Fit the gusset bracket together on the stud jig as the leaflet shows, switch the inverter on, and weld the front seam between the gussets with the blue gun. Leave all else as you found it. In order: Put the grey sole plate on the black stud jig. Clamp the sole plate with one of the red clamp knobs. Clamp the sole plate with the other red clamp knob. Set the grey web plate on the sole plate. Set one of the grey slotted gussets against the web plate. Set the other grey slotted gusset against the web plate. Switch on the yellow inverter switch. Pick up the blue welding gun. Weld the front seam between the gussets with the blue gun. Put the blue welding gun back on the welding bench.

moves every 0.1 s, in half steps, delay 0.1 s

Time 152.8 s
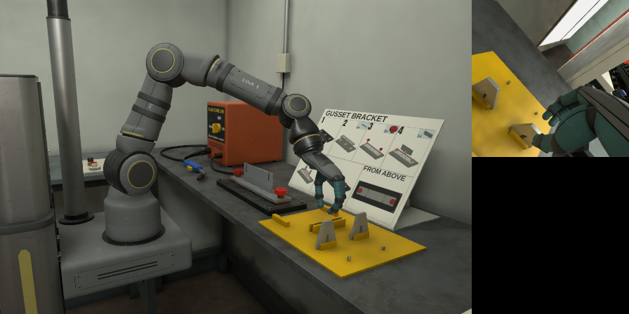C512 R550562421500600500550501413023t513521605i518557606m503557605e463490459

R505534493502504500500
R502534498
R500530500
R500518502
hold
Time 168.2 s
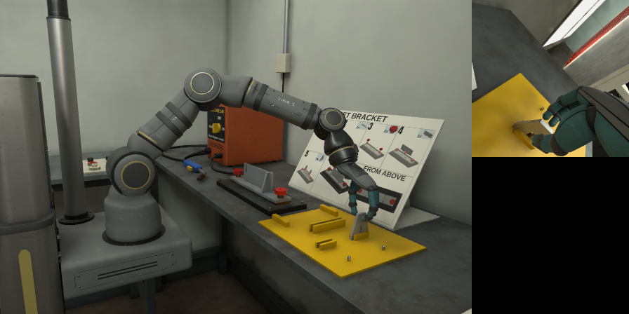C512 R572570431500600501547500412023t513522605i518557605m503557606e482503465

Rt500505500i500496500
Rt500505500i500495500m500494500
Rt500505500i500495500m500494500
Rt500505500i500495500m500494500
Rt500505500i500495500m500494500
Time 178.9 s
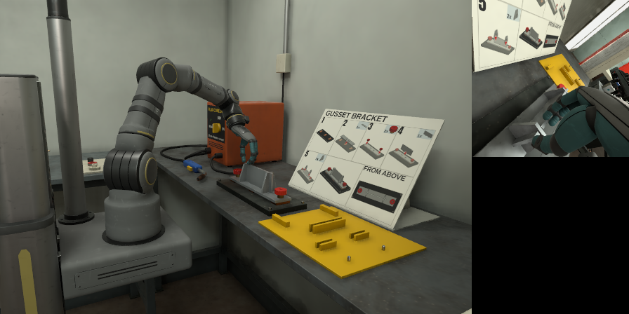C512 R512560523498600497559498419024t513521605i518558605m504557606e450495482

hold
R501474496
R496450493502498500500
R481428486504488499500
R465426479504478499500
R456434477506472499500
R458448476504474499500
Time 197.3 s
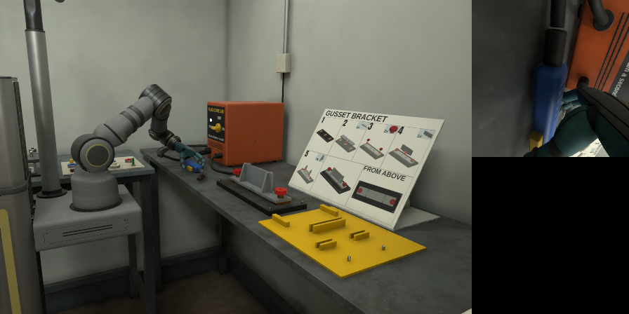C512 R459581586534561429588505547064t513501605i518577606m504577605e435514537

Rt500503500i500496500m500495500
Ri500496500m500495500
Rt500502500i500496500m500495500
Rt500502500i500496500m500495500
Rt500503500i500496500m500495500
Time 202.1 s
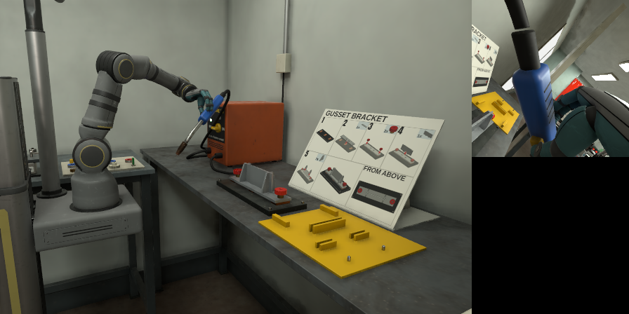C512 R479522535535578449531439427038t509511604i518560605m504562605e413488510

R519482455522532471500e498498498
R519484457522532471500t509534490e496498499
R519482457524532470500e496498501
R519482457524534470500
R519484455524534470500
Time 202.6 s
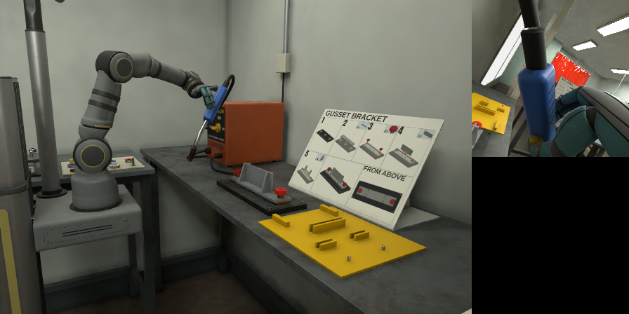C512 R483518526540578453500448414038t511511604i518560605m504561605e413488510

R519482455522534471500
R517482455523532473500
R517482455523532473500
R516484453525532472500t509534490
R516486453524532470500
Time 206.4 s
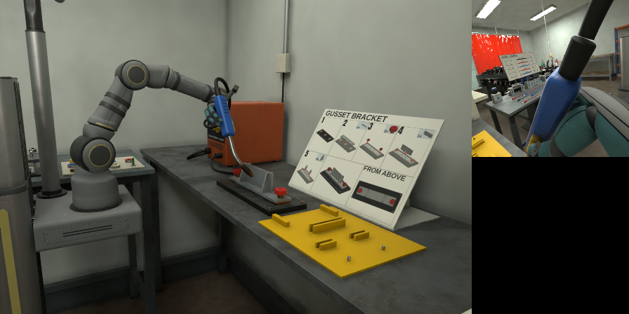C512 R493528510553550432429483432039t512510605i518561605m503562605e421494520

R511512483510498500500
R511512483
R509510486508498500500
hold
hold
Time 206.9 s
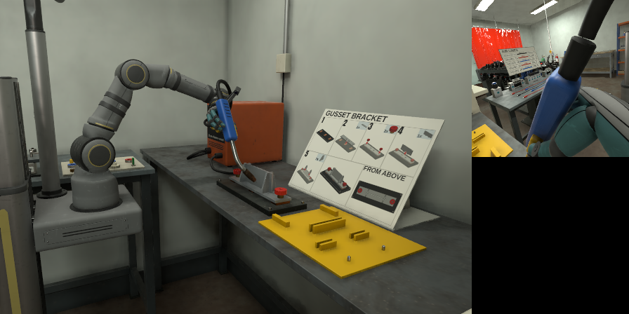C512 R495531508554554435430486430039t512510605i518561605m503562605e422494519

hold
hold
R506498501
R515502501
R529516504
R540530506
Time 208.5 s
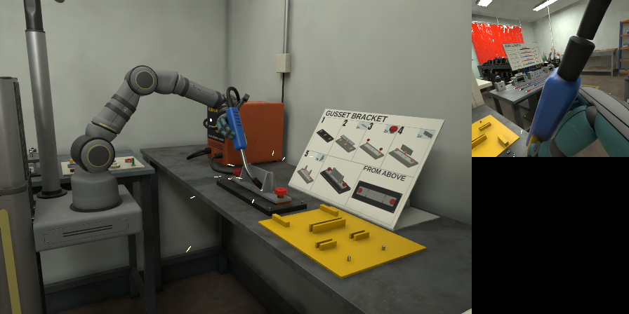C512 R502537509554555437431486429039t512510605i518561605m503562605e427498522

R498496500504498501500
R498494500
R498494500504498501500
R498494500504498501500
R498494500
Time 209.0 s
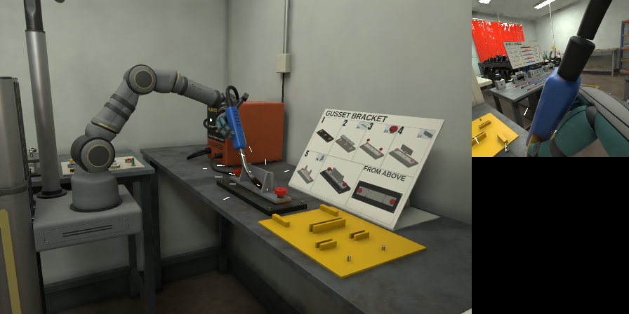C512 R502537510554557438432487428039t513510605i518561605m503562605e427497522

R498494500504498501500
hold
R498496500504498501500
hold
R498496500504500501500
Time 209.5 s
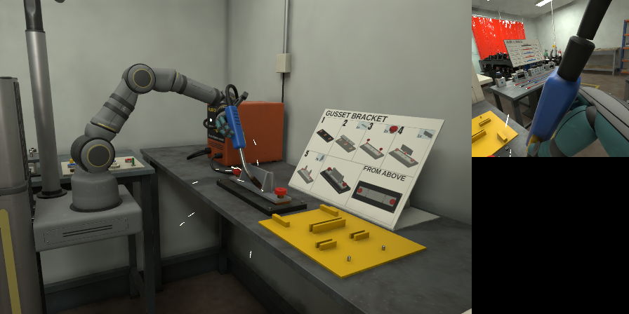C512 R502536510554559440433488427039t513510605i518561605m503562605e426497521

hold
R500496500504500501500
R500496498504498499500
R498494498504498501500t505515498i499491498m500495498
hold
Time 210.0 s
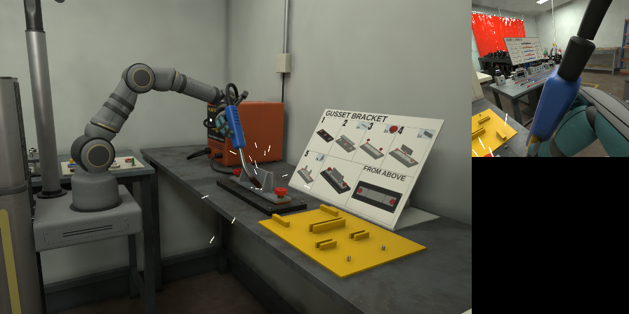C512 R501536510554560441433489427039t513510605i517561605m503562605e425496521

R498494500504498501500
hold
R500496500504498499500
R500496500504498501500
R498496500
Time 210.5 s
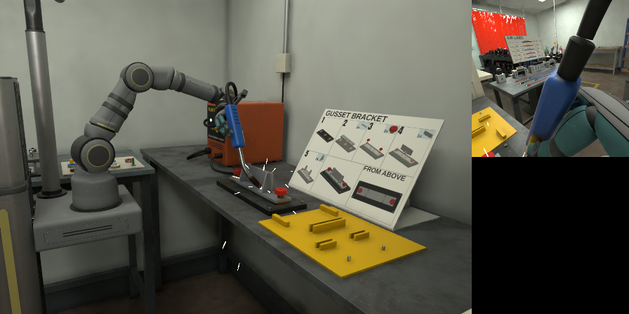C512 R501536510554562443434490426039t513510605i517561605m503562605e425496520

R498496500504498501500
R498496502
Rt503515498
R498496500504498501500
R498496500
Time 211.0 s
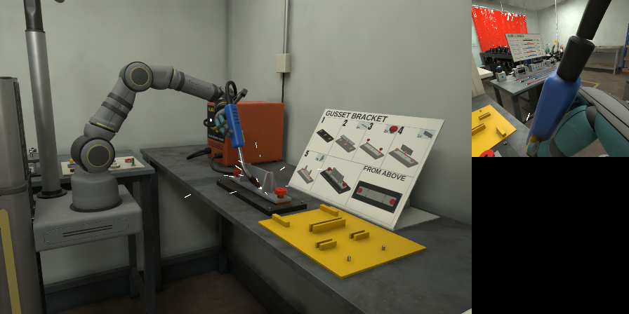C512 R501535510554563444434490425039t513510605i517561605m503562605e424495520

hold
R500496500
R500494500504500501500
hold
R498494500504498501500t502515498
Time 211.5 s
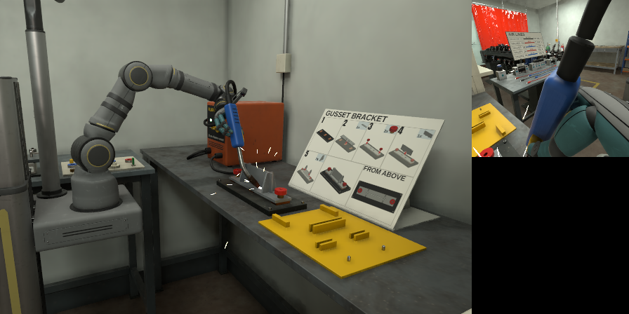C512 R501535511554565446435491425039t513510605i517561605m503562605e424495519

hold
R498496500504498501500
hold
R498496498504498501500
R498496500
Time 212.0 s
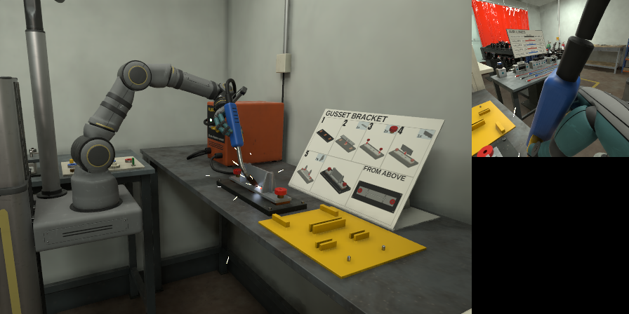C512 R500535511554566448436492424039t513510605i517561605m503562605e423494519

hold
R498496500504500501500
R500496500
R500496500504498501500
R500496500
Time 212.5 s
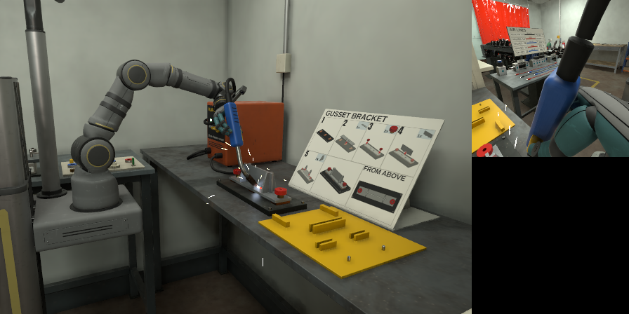C512 R500534511554568449436493423039t513510605i517561605m503562605e423494518

R498496500502498502500
R498496500504498501500
R498496500
R498496498504498501500
hold
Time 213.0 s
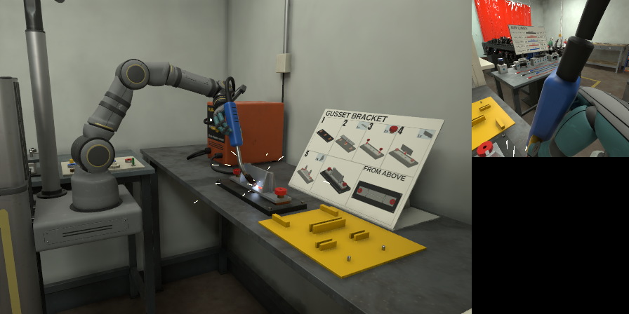C512 R500534511554569451438494422039t512510605i517561605m503562605e422494518

R500496500
hold
hold
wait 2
R500498498502500502500
R498496498504500501500
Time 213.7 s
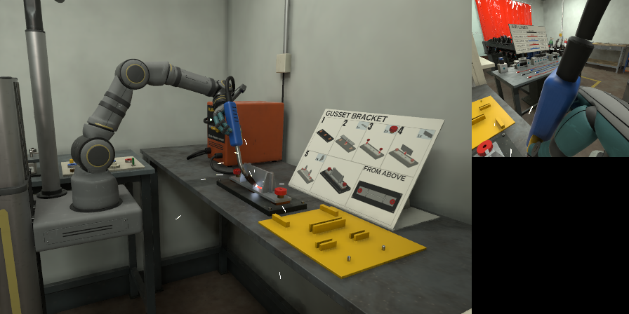C512 R500534511554569452438494422039t512510605i517561605m503562605e422493517

R498496498504498501500
R498496500504498501500
hold
R500496500504498501500
hold
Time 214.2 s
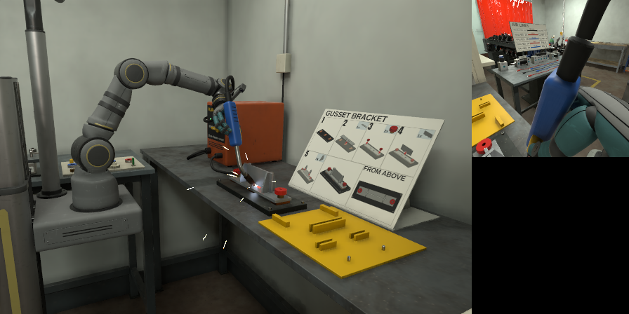C512 R500534512553571454438495421039t512510605i517561605m503562605e422493517

R500494500504498501500
hold
R498494500504500501500
hold
R498496500504498501500
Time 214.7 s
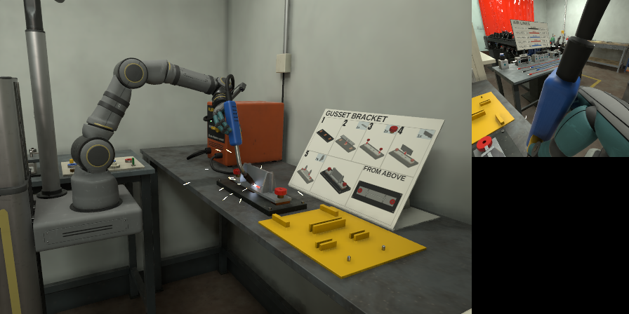C512 R499533512553572455439496421039t512510605i517561605m503562605e421493516

hold
R500498502502498502500
R500496502502500502500
R500496502502500502500
R500496500504498501500
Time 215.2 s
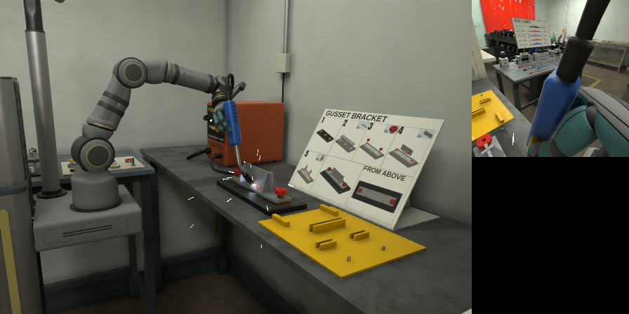C512 R499533512553573457440496420039t512510605i517561605m503562605e421493516

R500496500504498501500
hold
R498496500504500501500
hold
R500498500504498501500
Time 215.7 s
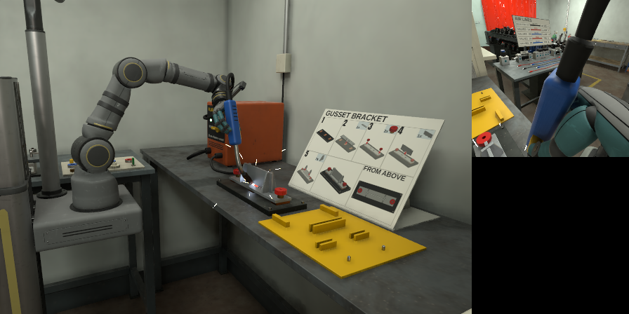C512 R499533513552575459441497420039t512510605i517561605m503562605e421492516

hold
R500496500502498502500
hold
R498496498504500501500t502515498i501491498
R500496500504498501500
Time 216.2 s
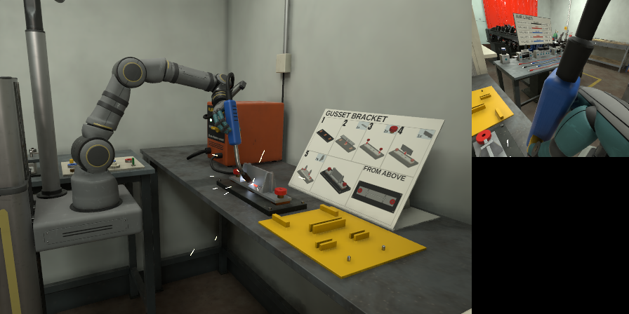C512 R499533513552576460441497419039t512510605i517561605m503562605e421492516

hold
R500496500504498501500
R498496500
R498496498504500501500
R498496500
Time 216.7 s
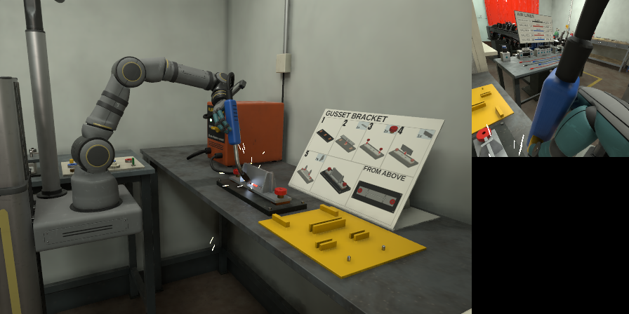C512 R499533513552577462442499418039t512510604i518561605m503562605e420492515

R500496500502498502500
R500496500502498502500
R500496500504498501500
R500498500504500501500
R502498500504500501500
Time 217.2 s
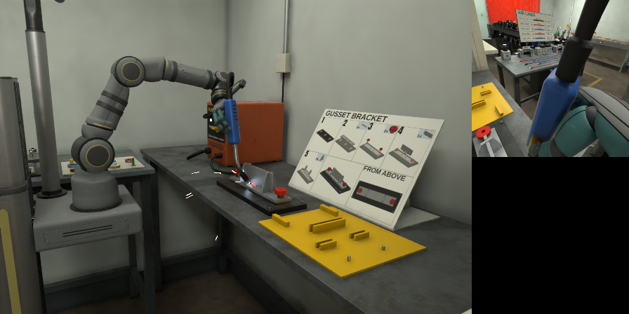C512 R499533513551578464443499418039t512510604i518561605m503562605e420492515

Rt504515498i499491498
R500496500502498502500
R500496498504498501500
hold
R500498498504500501500
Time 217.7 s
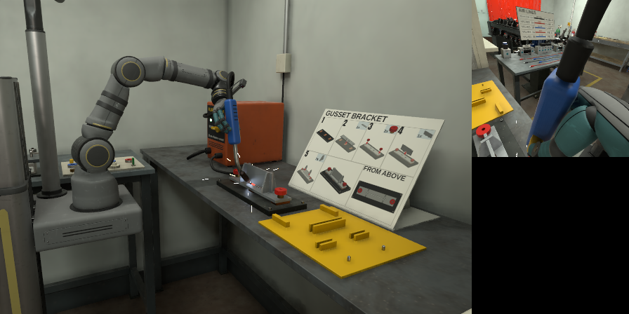C512 R499533513551579466443500417039t512510605i518561605m503562605e420492514

R500498500
R498496502505498503500
hold
hold
hold
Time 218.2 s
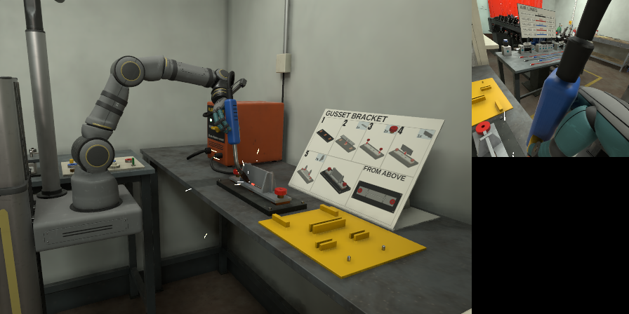C512 R499533514550581468444501417039t512510605i518561605m503562605e420491514

R500496500502498502500
R498492498
R482472485502500500500
R467452470500502498500
R459442462
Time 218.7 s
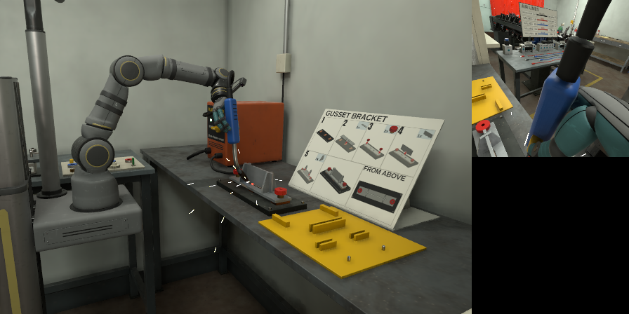C512 R498531513549581468445501417039t512510605i518561605m503562605e417490512

R463448463498502498500
R478466476498502498500
hold
hold
hold
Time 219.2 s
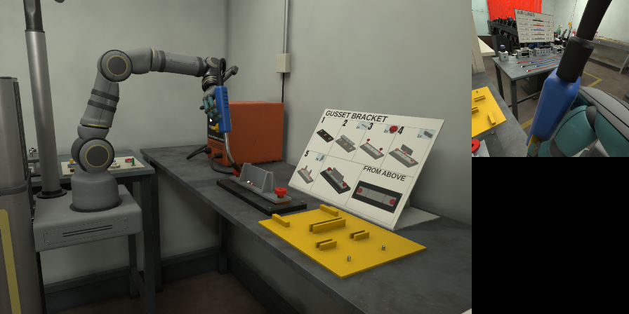C512 R492523507550580466444500417039t513510605i518561605m503562605e412488509

R499498504
R494498510
R488496521
R482494531
R480494539
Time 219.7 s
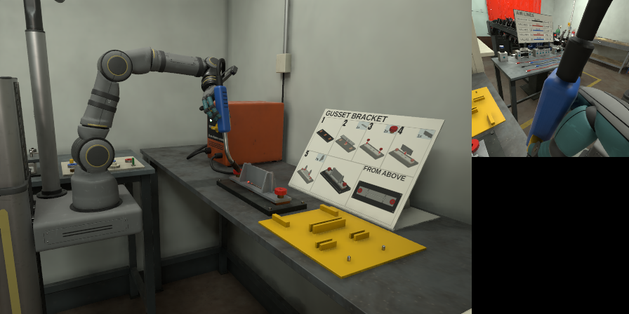C512 R491523509550580466444500417039t513510605i518561605m503562605e412488509

R478494542
R481496535
R485496524
hold
hold
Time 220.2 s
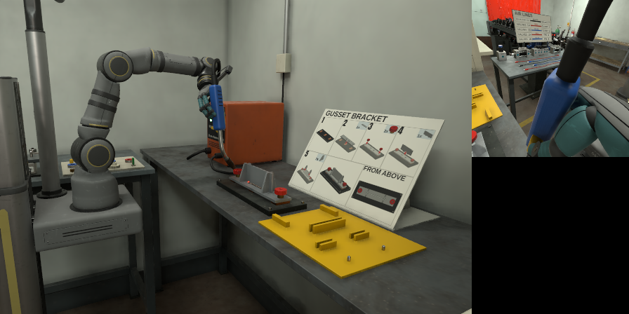C512 R487522517550580466444500417039t513510605i518561605m503562605e412488511

hold
hold
R503500497
R505502493500500498500
R511506485499502496500
R514508481
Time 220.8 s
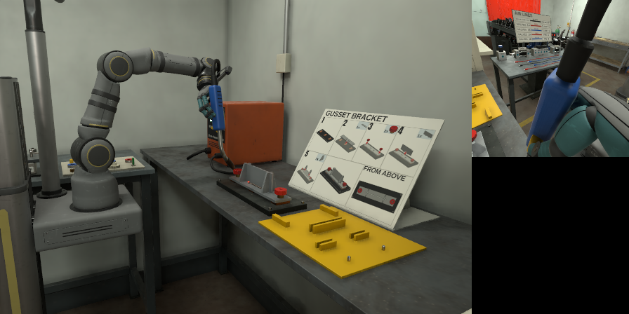C512 R487523516551579466444500417039t513510605i518561605m503562605e412488511

R521510475499502494500
R523512473499502494500
R523512473497502495500
R521512473497502495500
R516510480
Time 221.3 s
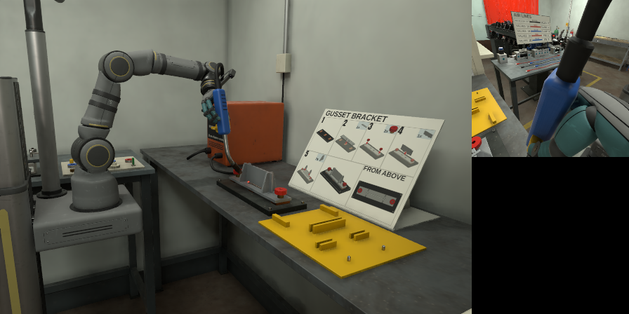C512 R492526511553576463442500418039t513510605i518561605m503562605e413488510

R511506485
hold
hold
hold
hold
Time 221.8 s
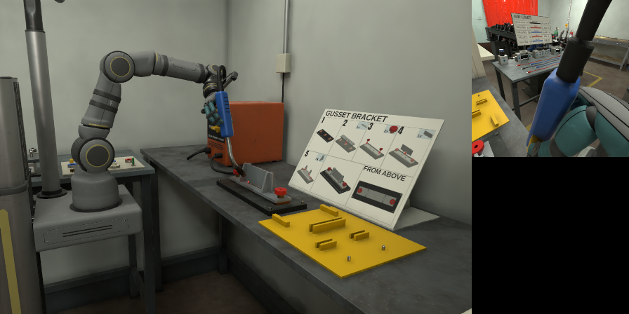C512 R493527509553576462442500419039t513510605i518561605m503562605e414488510

R504498499
R509502502
R521514510
R529528520502498498500
R529532522
R522528516
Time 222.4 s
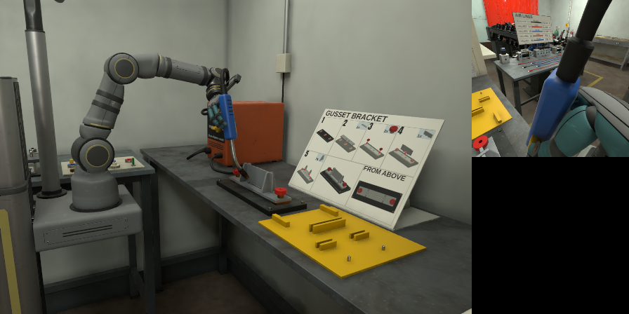C512 R497530511554575462442501418039t513510605i518561605m503562605e417490513

R512516508502500500500
hold
hold
R500498500502498502500
R498498500504498501500
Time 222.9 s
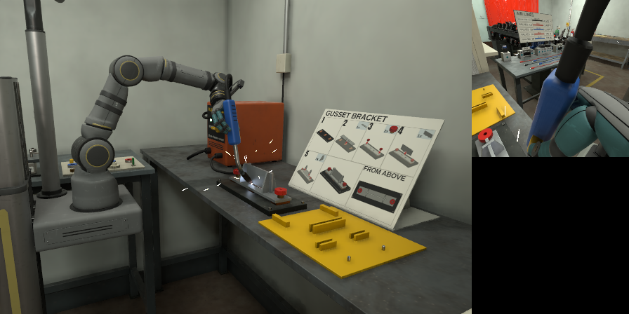C512 R499533512554575463442501418039t512510605i518561605m503562605e419491514

hold
R498496500504500501500
R500496500504500501500
R500496502504498501500
R500496502504498501500
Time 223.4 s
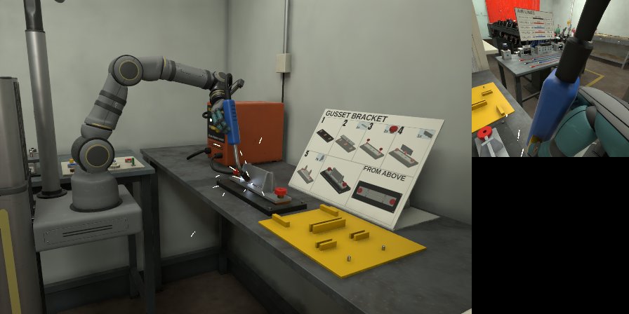C512 R498533513553577464443502418039t512510605i518561605m503562605e419491514

R498496500504498501500
hold
R500498500504498501500
R500498500
R500496502504498501500
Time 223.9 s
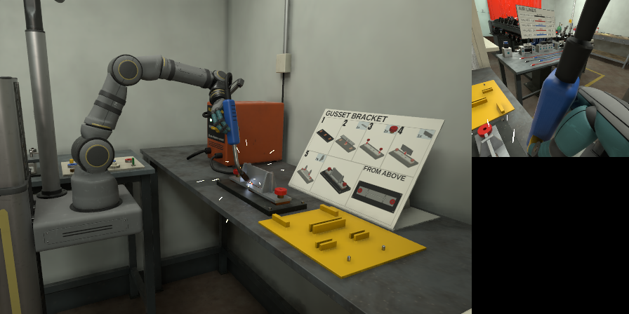C512 R498533513553578467444503417039t512510605i518561605m503562605e418491513

R496492499
R482472485
R467452470
R461442461500502500500
R464450467
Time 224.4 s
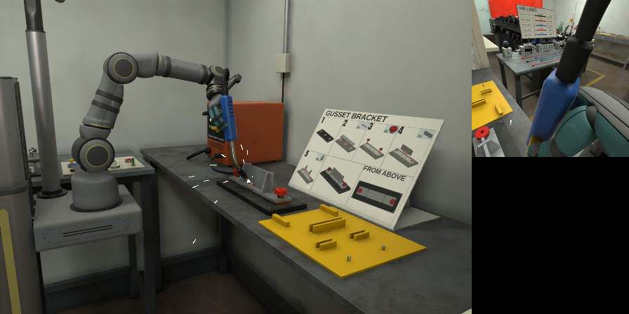C512 R494527510553578468445503417039t513510605i518561605m503562605e414488510

R474468491498502502500
R480482519
R483490534499500504500
R485494536
R488496527501502504500
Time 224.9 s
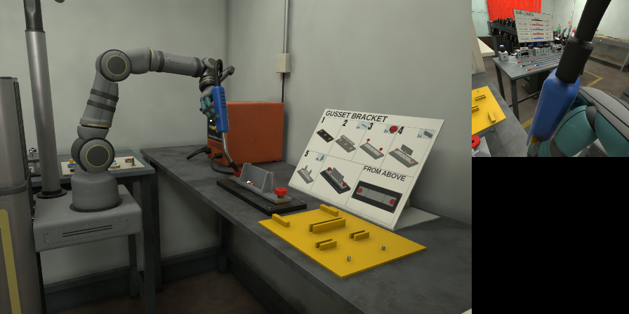C512 R489523512551579466444501417039t513510605i518561605m503562605e412488509

R492496518
hold
hold
hold
R500498498
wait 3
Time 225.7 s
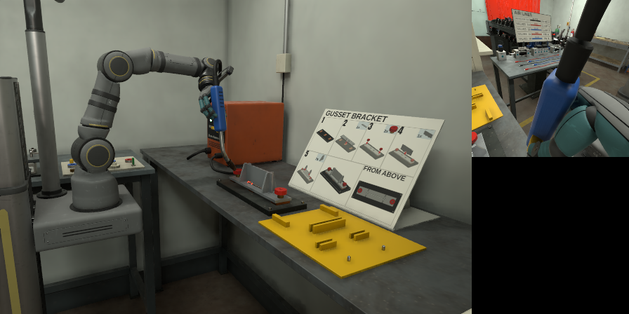C512 R488523514550580466443501418039t513510605i518561605m503562605e412488510

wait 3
R490472494500498502500
R482448492498496502500t504525495i499486497m501492497
R475442497492486510500t505534491i499480494m501489496
R476456511485478518500t505535490i499479494
R481480527481470525500t505535490i500478494m500487496
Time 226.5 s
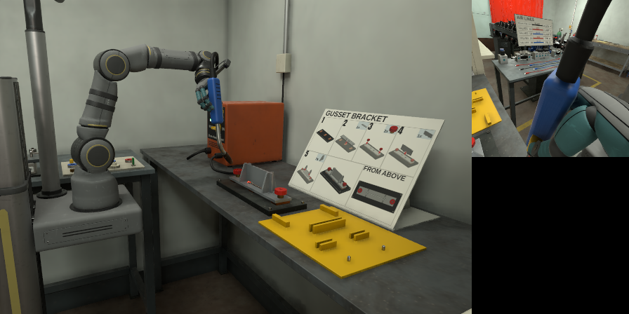C512 R485515514549581466449495414038t513511605i517561605m504562604e410487509

R485496536479466525500
R486508540479466527500t504535490i500478493
R489512541477464527500
R489512541477466527500
R491512543477464527500
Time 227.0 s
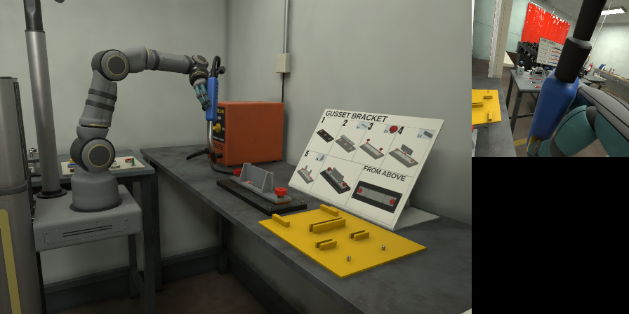C512 R481516522541584464475472407038t513510605i517560605m504561605e409487510

R491510543479466525500
R491510543479464527500
R489510541479464527500
R488512539479464527500
R489512541479466525500
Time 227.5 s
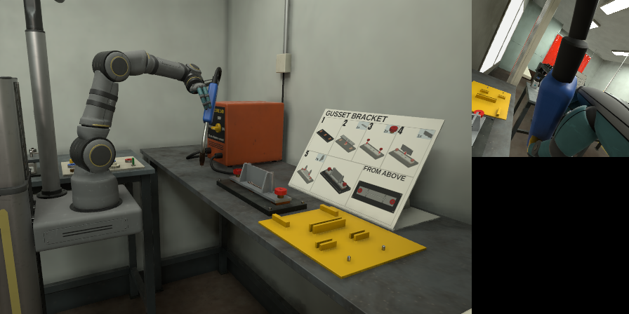C512 R479519531535585459506455411038t513510605i517560605m504561605e409488513

R489512541479466525500
R487512542477466527500
R485514542477464527500
R485518542477464527500
R485520542479464527500
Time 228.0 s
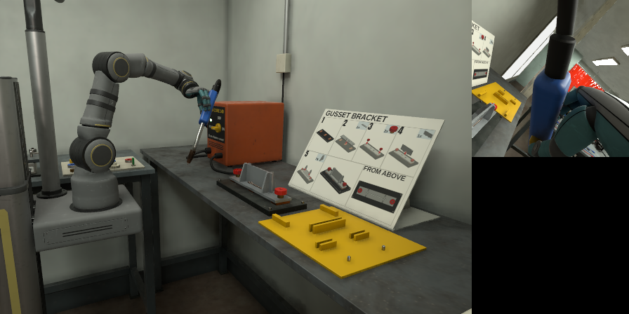C512 R476523540529583453537445425038t513510605i517560605m504561604e408488515

R485522542479464527500
R484522540479464525500
R484526540479464525500
R484528540479464525500
R485532542479464527500
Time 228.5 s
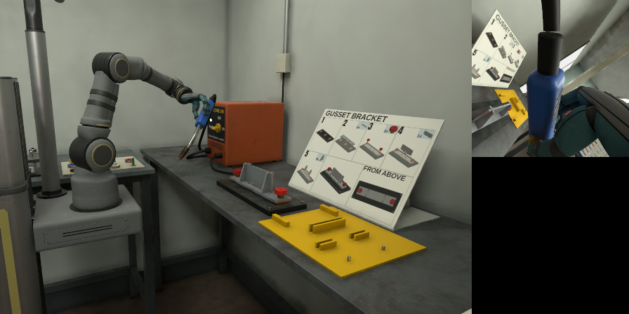C512 R472528549527580447565444448038t514510605i517560605m504561604e408488516

R485534544479464527500
R483536545479464527500
R483538545479464525500
R481538545479464525500
R481538545479464525500
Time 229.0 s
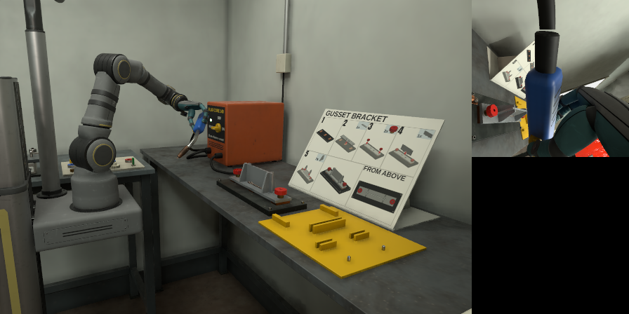C512 R469536558527576441585452477038t514510605i517560605m504560604e408489519

R479538544479464527500
R480536541479464527500
R480536541479464527500t501535490m500490497
R480536541479464525500
R480538541479464525500
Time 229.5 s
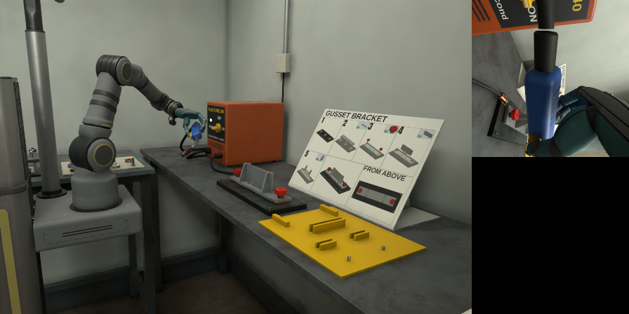C512 R464545567529571436595468507038t515510605i517560605m504560604e408490522

R480538541479464527500t501536489
R480540541479462527500
R481538543479462527500
R481538543479462527500t500535490
R482538541479464525500
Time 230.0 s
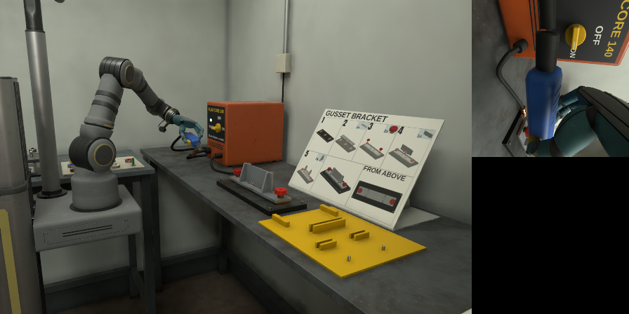C512 R460552575533567433593487534037t515510605i517560605m504560604e409491524

R482542541479464525500
R482544539481466525500
R485554534486476519500
R490562527490486512500
R494560518497494505500e507520533
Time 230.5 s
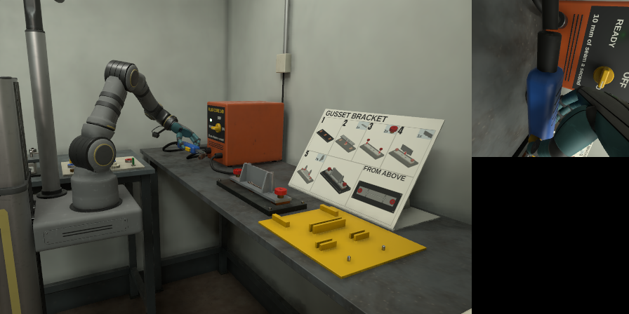C512 R457564584538563432583509555037t514510605i517560605m504561604e412495530

R496550511
R497538505t499535489
R498536502
R500534500
R500532500
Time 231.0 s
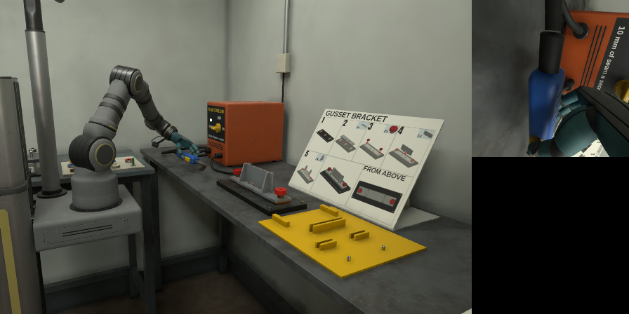C512 R456573586538563432583510556037t513511605i517560605m504561604e413498535

R500530500
R500530500
R500530500498498502500
R500524498
R500516498
